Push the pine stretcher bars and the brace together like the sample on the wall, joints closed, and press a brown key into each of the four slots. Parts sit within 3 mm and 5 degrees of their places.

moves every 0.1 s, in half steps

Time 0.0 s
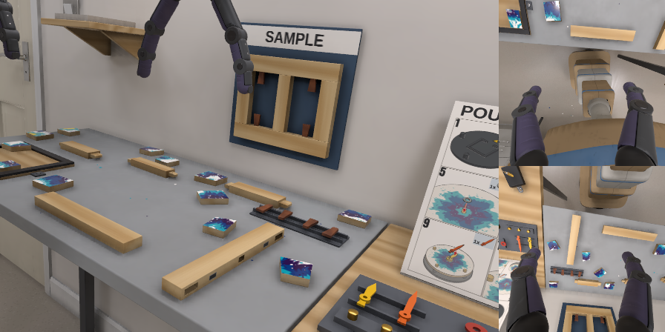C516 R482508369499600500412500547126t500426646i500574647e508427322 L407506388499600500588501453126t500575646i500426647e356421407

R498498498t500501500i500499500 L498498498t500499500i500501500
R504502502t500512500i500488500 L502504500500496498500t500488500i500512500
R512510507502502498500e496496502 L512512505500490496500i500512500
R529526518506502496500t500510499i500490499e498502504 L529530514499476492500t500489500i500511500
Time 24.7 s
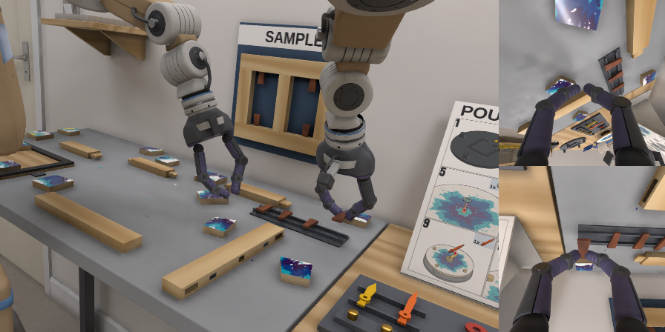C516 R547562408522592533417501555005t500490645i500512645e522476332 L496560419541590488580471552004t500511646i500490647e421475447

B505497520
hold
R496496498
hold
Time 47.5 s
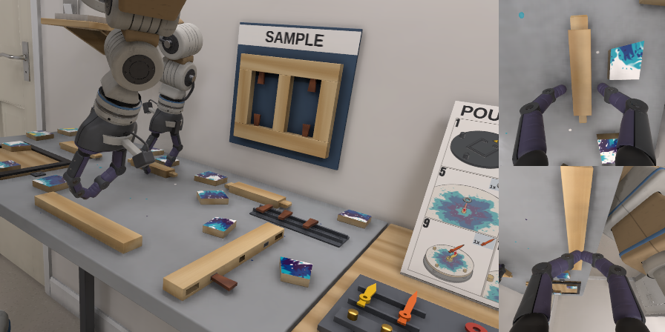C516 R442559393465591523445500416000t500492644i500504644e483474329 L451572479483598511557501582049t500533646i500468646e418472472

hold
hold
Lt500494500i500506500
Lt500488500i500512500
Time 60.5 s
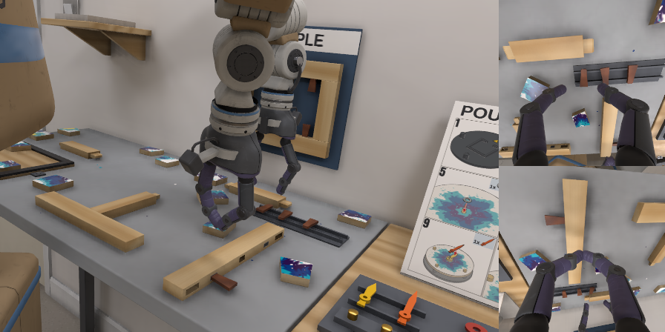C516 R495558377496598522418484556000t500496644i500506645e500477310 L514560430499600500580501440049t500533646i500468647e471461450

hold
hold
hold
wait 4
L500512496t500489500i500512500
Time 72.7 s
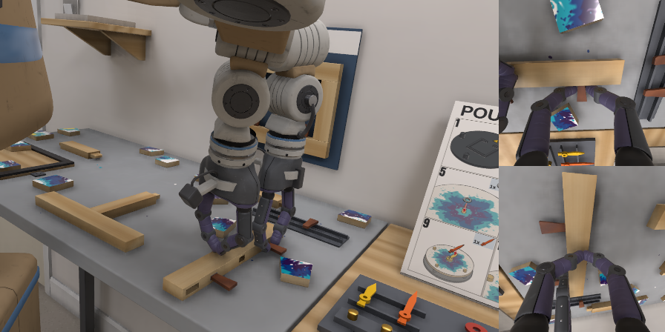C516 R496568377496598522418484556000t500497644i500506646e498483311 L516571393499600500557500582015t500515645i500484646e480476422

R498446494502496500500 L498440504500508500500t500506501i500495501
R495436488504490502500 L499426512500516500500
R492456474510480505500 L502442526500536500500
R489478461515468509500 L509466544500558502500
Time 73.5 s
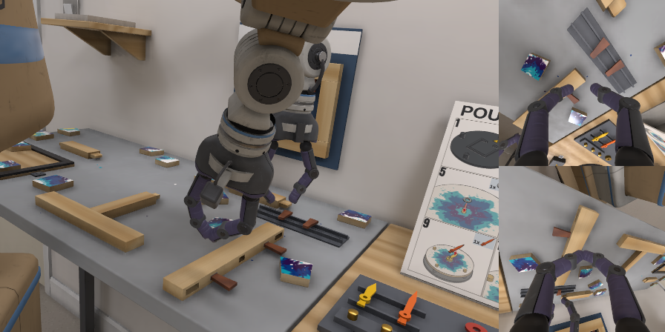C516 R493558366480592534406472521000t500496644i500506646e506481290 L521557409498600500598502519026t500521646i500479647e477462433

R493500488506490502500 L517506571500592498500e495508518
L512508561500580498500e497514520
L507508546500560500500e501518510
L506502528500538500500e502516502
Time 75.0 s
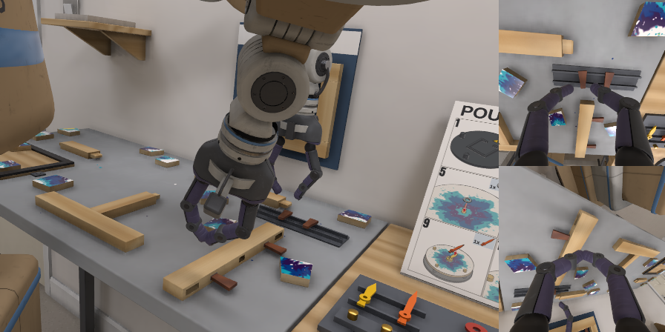C516 R492558365478591535406470516000t500496644i500506646e506481287 L525560424498600500588501453026t500521646i500479647e476465437

L498524494500510498500
L498534494500508500500
L498536494500506500500e507542484
L496530496
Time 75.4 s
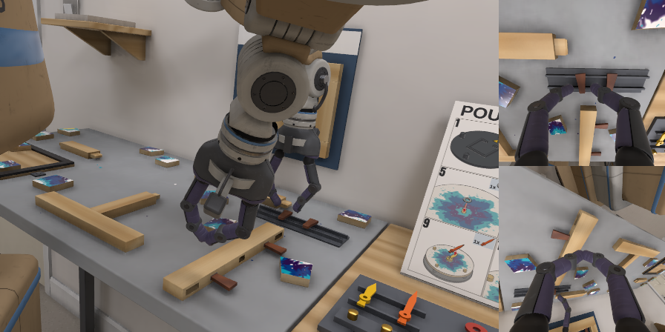C516 R492558365478591535406470516000t500496644i500506646e506481287 L525567423499600500585501448026t500521646i500479647e477470436

L496524498
L496516500
L498510500
hold
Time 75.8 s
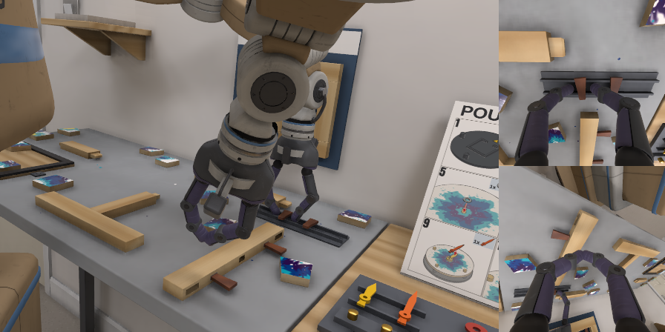C516 R492558365478591535406470516000t500496644i500506646e506481287 L525571423499600500585501447026t500521646i500479647e477474435

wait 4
L496496498
L496494498i500501500
hold
L496494500
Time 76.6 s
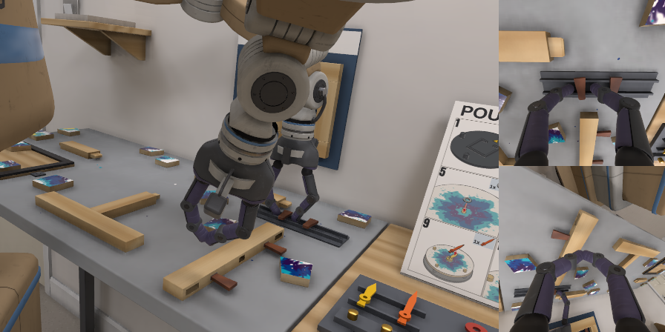C516 R492558365477591535406470516000t500496644i500506646e506481287 L525571423499600500585501447025t500521646i500480646e477473435

hold
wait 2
Lt500495500i500505500
hold
Lt500495500i500505500
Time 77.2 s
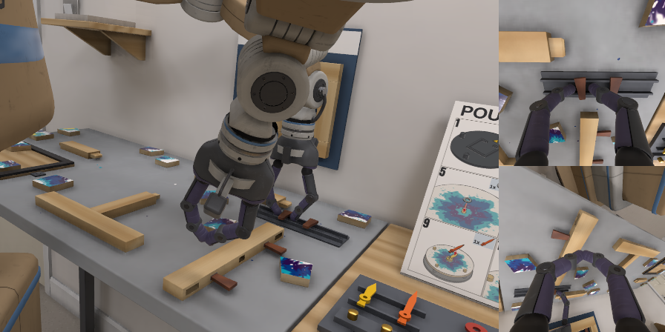C516 R492558365478591535406470516000t500496644i500506646e506481287 L525571423499600500585501447018t500518646i500483647e477473435

Lt500495500i500505500
Lt500495500i500505500
Lt500495500i500505500
Lt500495498i500507497
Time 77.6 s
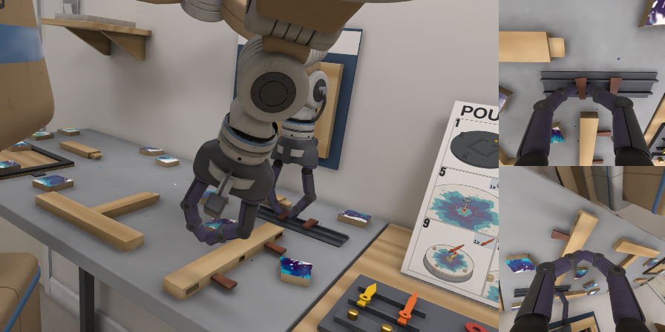C516 R492558365478591535406470516000t500496644i500506646e506481287 L525571423499600500585501447011t500514647i500486647e477473435

Lt500487493i500520490
Lt500479488i500531481
Lt500478488i500532481
Li500532481
L496488498
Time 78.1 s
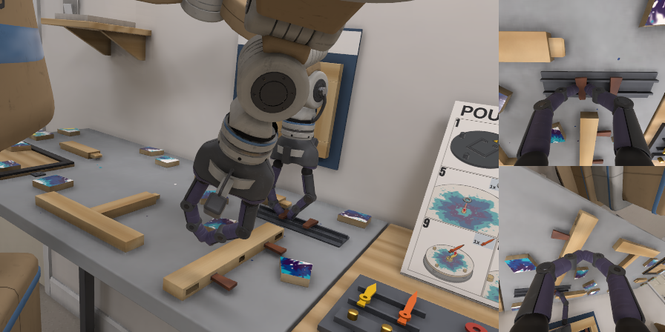C516 R492558365478591535406470516000t500496644i500506646e506481287 L525571423499600500585501447008t500512645i500488646e477473435

L496472498
L494452496500502500500
L489432491500504500500
L478434475500508500500
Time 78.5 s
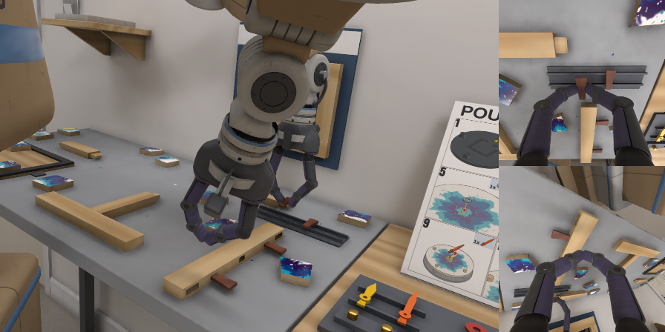C516 R492558365477591535406470516000t500496644i500506646e506481287 L524562422499600500584500446007t500512645i500488646e476467438

L459458455500516500500
L444478435500524500500
L431492420500530502500
L426500412500532502500
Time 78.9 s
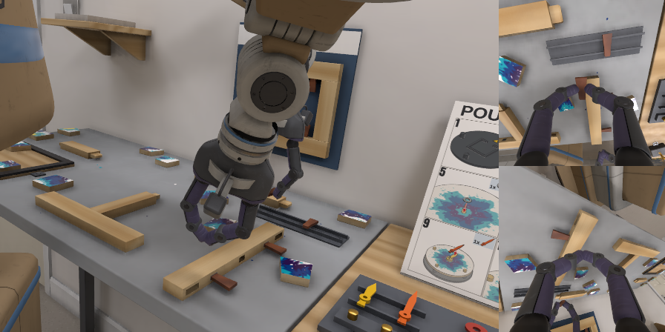C516 R492558365477591535406470516000t500496644i500506646e506481287 L514557410500600500575500434007t500512645i500488646e475461440

L424504409500534502500
L428510412500532502500
L431516418500530502500
L444516433500524500500
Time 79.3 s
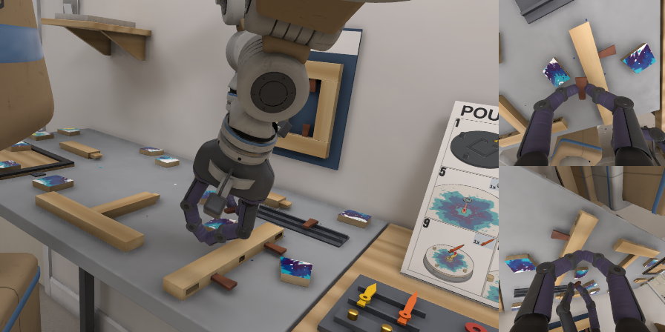C516 R492558365477591535406470516000t500496644i500506646e506481287 L499559392499600501557501418007t500512645i500488646e477462433

L461512454500516500500
L478506475498508500500
hold
hold
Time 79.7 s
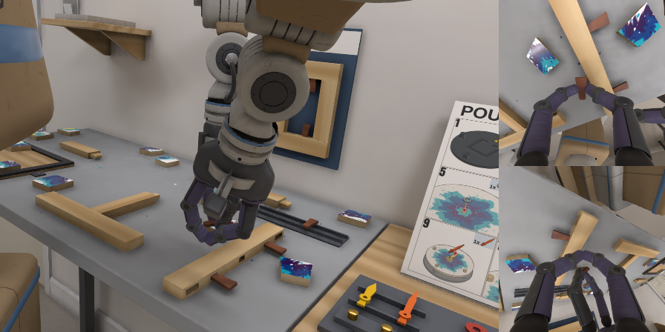C516 R492558365477591535406470516000t500496644i500506646e506481288 L494561385500600500551501414007t500512645i500488646e478464429

hold
hold
B498501504
B491505515
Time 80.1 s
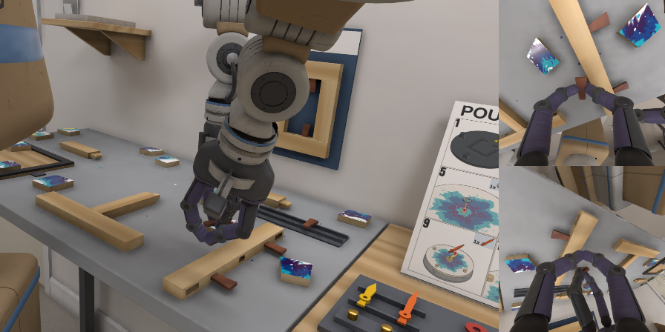C516 R492558365477591535406470516000t500496644i500506646e506481288 L494561385499600500551501414007t500512645i500488646e478464430

B481510531
B470515546
B463518558
B458520566
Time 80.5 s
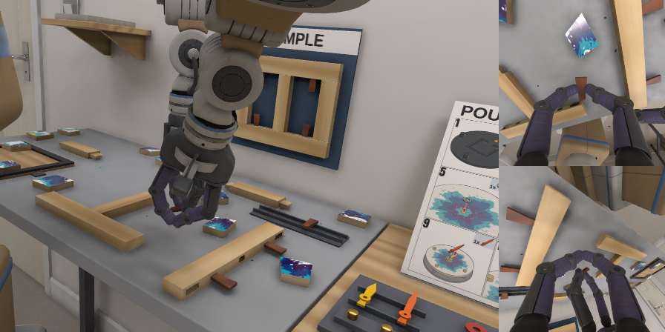C516 R476558377473591532405470504000t500496644i500506646e500481303 L476561398500600500561500421007t500512645i500488646e455463440

L500498498 B454521572
B456520569
B460519565
B465517556
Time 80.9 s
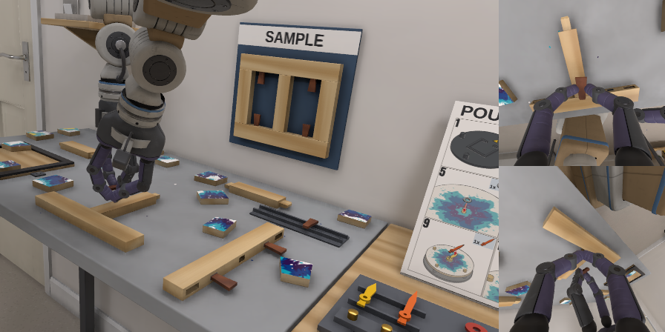C516 R449558393467591526406470485000t500496644i500506646e487481325 L444561413500600500576500435007t500512645i500488646e415464450

B474513542
B483509526
hold
R502498498
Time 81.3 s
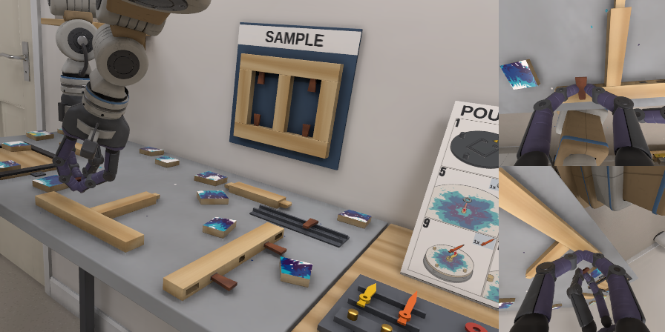C516 R436558398465591523407471477000t500496644i500506646e481481333 L429561418500600500581500442007t500512645i500488646e398464451

hold
hold
R494496498500498500500
hold
